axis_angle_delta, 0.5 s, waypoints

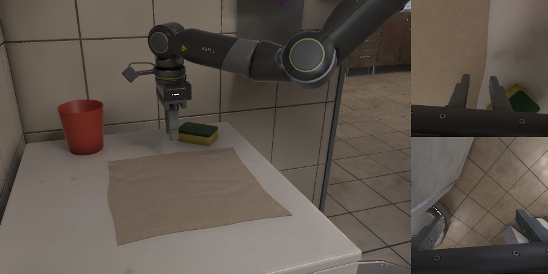R 471 -642 123, 0 0 -100, 0 -100 0, 110. L 589 381 62, 0 -2 -100, 70 -72 1, 30. Camera 156 1046 386, 42 -82 -39, -89 -46 0

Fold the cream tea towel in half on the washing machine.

right position: -0.1 0.0 0.0; rotation: -0.50 -0.86 -0.04 0.1
left position: 0.2 0.2 -4.9; rotation: 0.96 0.26 0.02 1.5
